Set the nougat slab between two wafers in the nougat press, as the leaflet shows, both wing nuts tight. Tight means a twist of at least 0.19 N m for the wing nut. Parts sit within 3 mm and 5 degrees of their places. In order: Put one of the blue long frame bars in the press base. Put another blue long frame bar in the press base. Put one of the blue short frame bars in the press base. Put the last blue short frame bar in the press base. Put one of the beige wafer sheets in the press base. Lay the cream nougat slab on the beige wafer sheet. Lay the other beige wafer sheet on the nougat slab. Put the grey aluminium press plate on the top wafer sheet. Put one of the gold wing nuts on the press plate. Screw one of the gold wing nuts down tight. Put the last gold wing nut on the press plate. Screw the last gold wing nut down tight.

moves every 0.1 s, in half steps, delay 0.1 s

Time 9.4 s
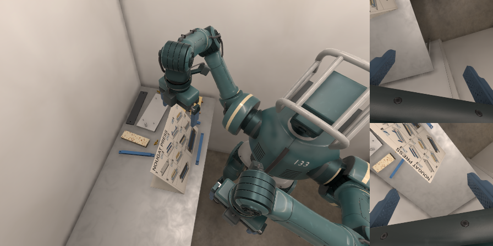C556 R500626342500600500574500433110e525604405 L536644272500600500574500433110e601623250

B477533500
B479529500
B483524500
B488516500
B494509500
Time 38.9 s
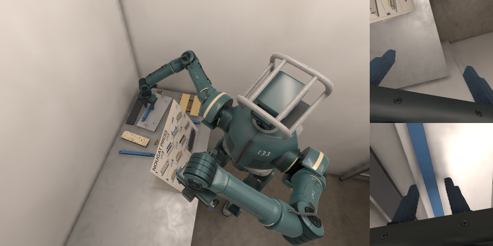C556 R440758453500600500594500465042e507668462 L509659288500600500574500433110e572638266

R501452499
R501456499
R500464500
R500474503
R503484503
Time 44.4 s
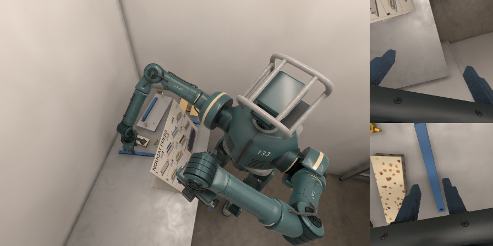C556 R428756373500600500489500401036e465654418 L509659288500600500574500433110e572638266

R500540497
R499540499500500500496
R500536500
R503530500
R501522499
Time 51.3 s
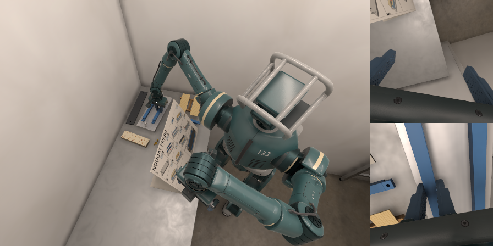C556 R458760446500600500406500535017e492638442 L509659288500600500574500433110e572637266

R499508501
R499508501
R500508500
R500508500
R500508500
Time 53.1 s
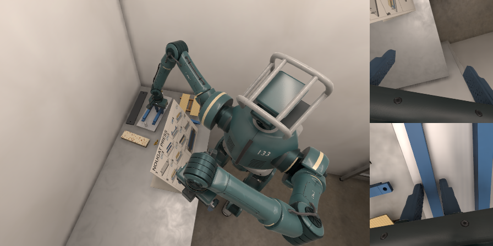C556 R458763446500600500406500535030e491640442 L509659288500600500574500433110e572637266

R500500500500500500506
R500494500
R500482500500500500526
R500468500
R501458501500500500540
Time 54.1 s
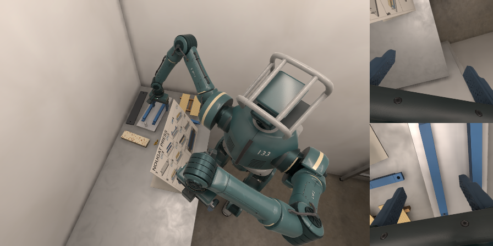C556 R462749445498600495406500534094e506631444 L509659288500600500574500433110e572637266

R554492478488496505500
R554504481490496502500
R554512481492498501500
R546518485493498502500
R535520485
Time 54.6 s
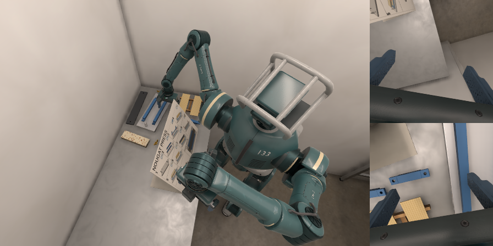C556 R476749440495599484405500531110e517630448 L509659288500600500574500433110e572637266

R523518489
R518516492
R511510497
hold
hold
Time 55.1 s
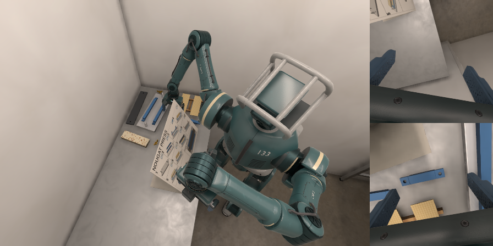C556 R481753438495598483405500530110e516631448 L509659288500600500574500433110e572637266

hold
R503506497500500500496
R507512495
R509518492
R512522492
R514528491500498500500
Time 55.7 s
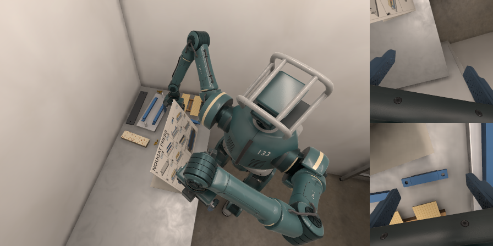C556 R483756437495598483405500530106e513632449 L509659288500600500574500433110e572637266

R512530489
R508532491
R504532496
R501532499
R499526499
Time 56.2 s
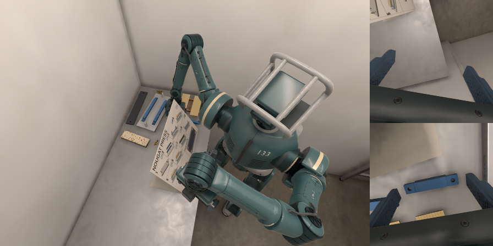C556 R485764435495598483404500529106e506638450 L509659288500600500574500433110e572637266

R497518500
R500512503
hold
hold
hold
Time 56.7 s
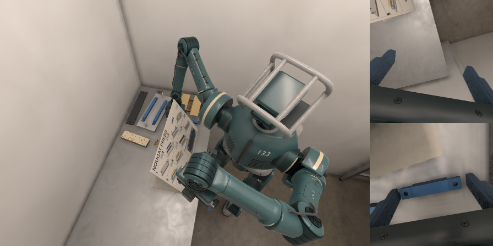C556 R485768435495598483404500529106e504640451 L509659288500600500574500433110e572637266

R501498499500500500494
R504498498500500500460
R503498500500500500460
R503500500500500500460
R500500500500500500490
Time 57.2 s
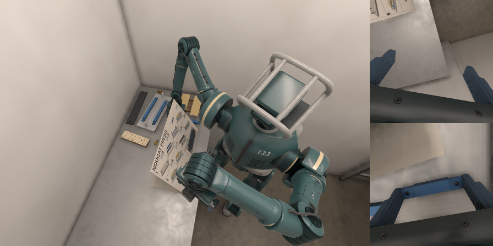C556 R485767435495598483404500529093e504640450 L509659288500600500574500433110e572637266

R500500500500500500490
R500500500500500500490
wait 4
R500488500
R500474500
R496462507
R493458517500502500500
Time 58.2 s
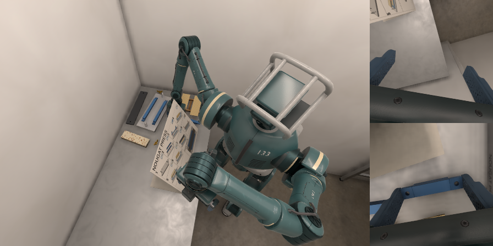C556 R485764435495598483404500529093e508636450 L509659288500600500574500433110e572637266

R483456531
R478458540500502500500
R473462546500504500500
R470470549
R468480552500504500500
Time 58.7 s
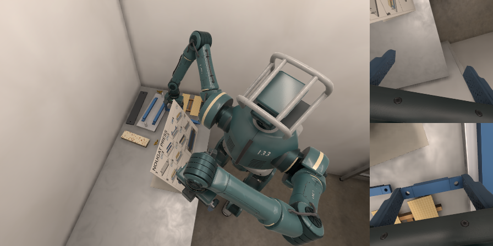C556 R480753444494598484405500532093e520634451 L509659288500600500574500433110e572637266

R465490552
R464496553500502500500
R462498552
R462500552500502500500
R461500551
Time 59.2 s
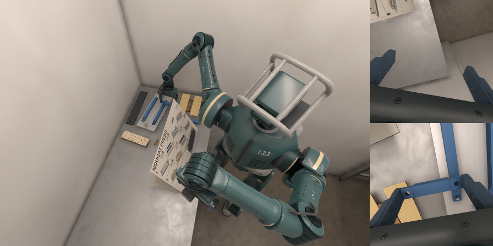C556 R470751458494598483406500534093e520640456 L509659288500600500574500433110e572637266

R461504551
R461508551501502501500
R466508545
R472506537
R480504528
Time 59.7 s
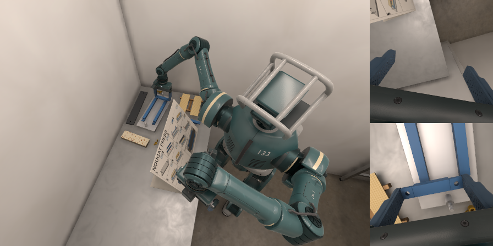C556 R461752469494598483406500535093e515648459 L509659288500600500574500433110e572637266

R486502519
hold
hold
hold
R499504501
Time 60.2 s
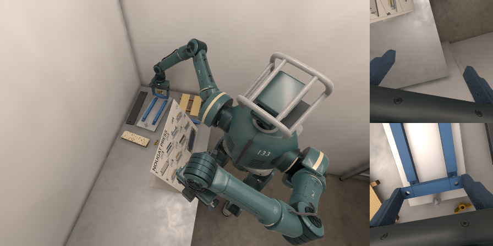C556 R458753473494598484406500535093e514650459 L509659288500600500574500433110e572637266

R499508501
R497512500
R499514499
R499518499e498516506
R499520499
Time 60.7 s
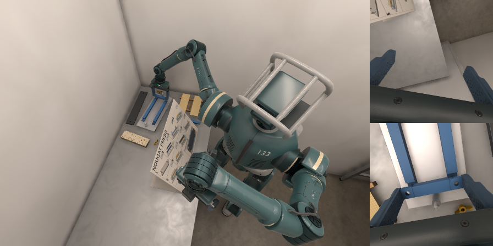C556 R458756473494598484406500535093e513652460 L509659288500600500574500433110e572637266

R499518501
R500514503
R501510501
R501506499
R499504499
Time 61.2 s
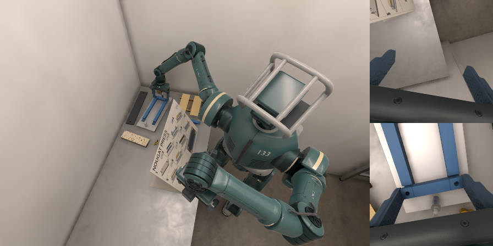C556 R458759473494598484406500535093e512654461 L509659288500600500574500433110e572637266

R499502499
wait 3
R500500500
R499502499500498500500
R499506499
R500508500
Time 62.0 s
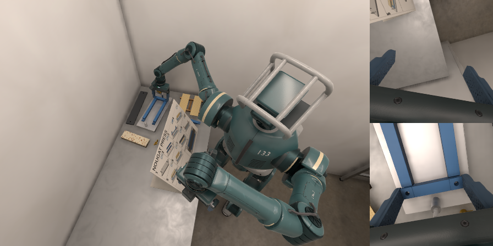C556 R458760473494598484406500534093e512655461 L509659288500600500574500433110e572637266

R500500500
hold
hold
hold
hold
hold
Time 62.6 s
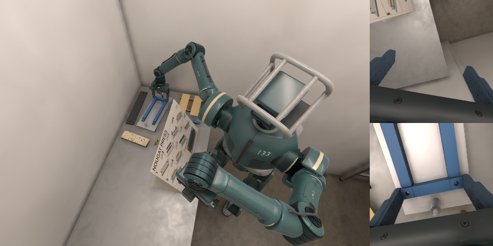C556 R458760473494598484406500534093e512655461 L509659288500600500574500433110e572637266

hold
R501500501
hold
R503502500
R503504500
hold
R500506500
R500508500
R500500500
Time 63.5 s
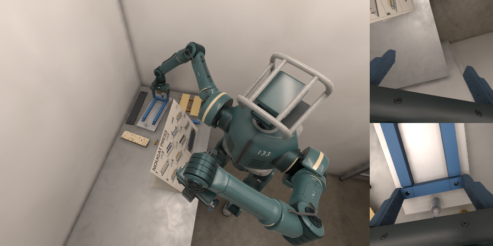C556 R458760473493598484406499534093e512655461 L509659288500600500574500433110e572637266

hold
hold
hold
hold
hold
R500500500500500500514
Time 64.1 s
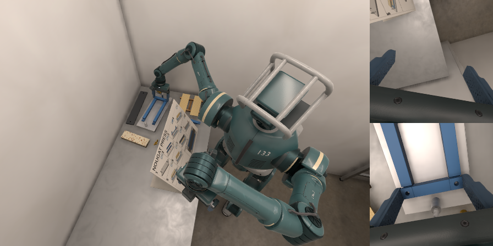C556 R458760473494598484406500534093e512655461 L509659288500600500574500433110e572637266

R500500500500500500508
hold
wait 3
R500490500500500500505
R500476500
R500464500
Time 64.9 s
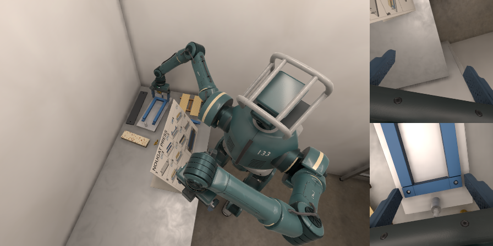C556 R458759473494598484406500534106e513654460 L509659288500600500574500433110e572637266

R503456500
R503448497501496499500
R505442497505494497500
R507448495508492497500
R508458494507492498500
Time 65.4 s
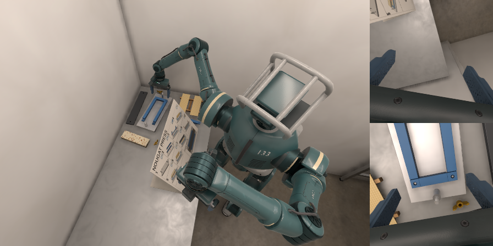C556 R459746472495599486405500531106e516645457 L509659288500600500574500433110e572637266

R508470494504492498500
R505482497504494498500
R501492499
hold
hold
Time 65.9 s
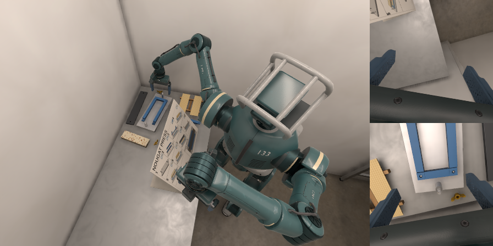C556 R460741471497599490404500526106e518641456 L509659288500600500574500433110e572637266

R500500500
hold
R501502501500496500500
R507506507506488500500
R515514513511478499500e493492493
R524520518517466499500
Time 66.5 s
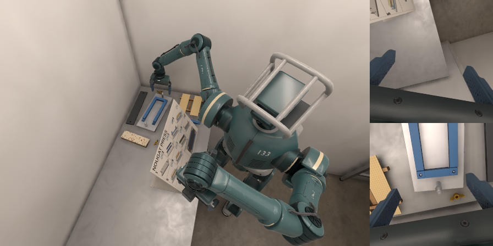C556 R462742473498600494402499518106e518640455 L509659288500600500574500433110e572637266

R530526521520452496500e484486488
R536528526524438494500e481482486
R543530527526426491500e479480481
R550530525525416490500e479480479
R554526521523406486500e476478476
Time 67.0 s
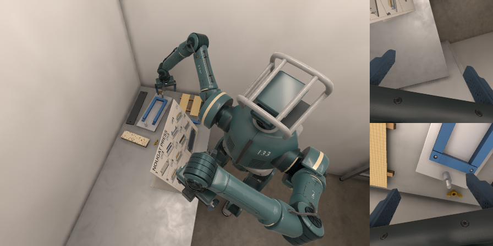C556 R472749479501599514408506461106e513636451 L509659288500600500574500433110e572638266

R556522512520398483500e474478475
R559520499514390481500e472478475
R564518485509386478500e470480473
R568514472503388479500e470482471
R571512456497388479500
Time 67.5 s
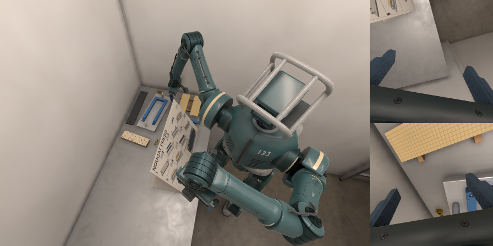C556 R489755477496597524493523403106e506631444 L509659288500600500574500433110e572637266

R572506443492392479500e471486472
R571502432486398482500e469488472
R571498424482406487500e470492473
R566492420480416490500e474494475
R560486420478424494500e475494477
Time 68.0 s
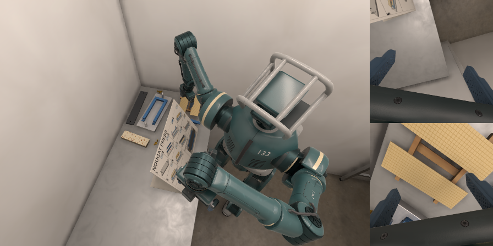C556 R506754461494600508567510426106e499628437 L509659288500600500574500433110e572638266

R554484425479436497500e476498479
R545484431479448500500e478500483
R536486441483458501500e484500485
R526488456487470502500
R514492472492482501500e490502494
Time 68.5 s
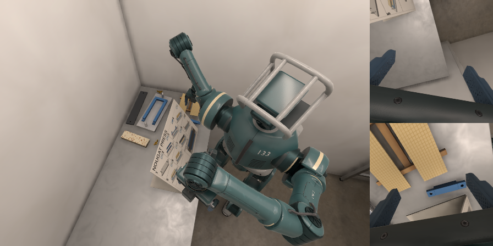C556 R517750445495599489592501462106e495627433 L509659288500600500574500433110e572638266

R506496487494492500500
hold
hold
hold
R500502494e496504499
R498508490e490506499
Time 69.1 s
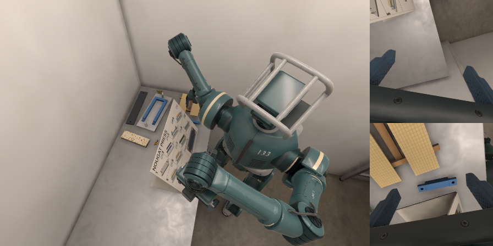C556 R517750443495599487594500465106e494627433 L509659288500600500574500433110e572637266

R495514485e490510502
R493518481e490512505
R493518478e485516505
R492520476e479520505
R495524479
